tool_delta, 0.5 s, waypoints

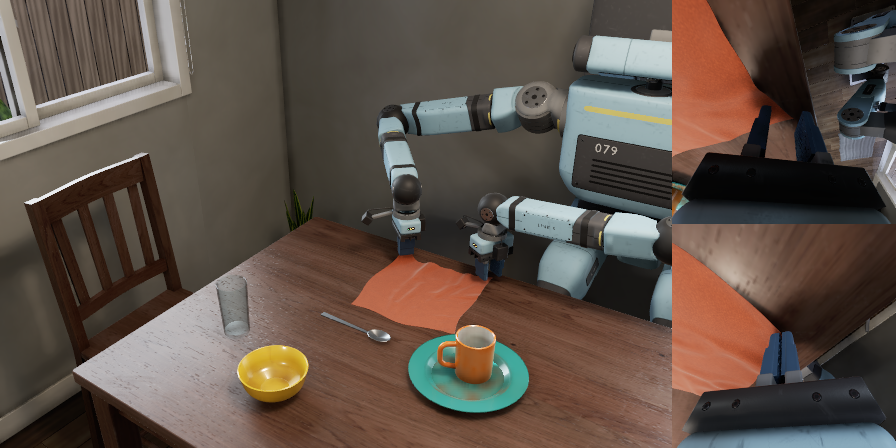R 154 907 1556, 1 100 0, -16 0 99, 1. L 352 916 1453, 0 100 0, 91 0 41, 32. Camera 939, -1 47 88, 100 3 0

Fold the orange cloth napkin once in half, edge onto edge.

R500500500500500500499 L498500514500500506500
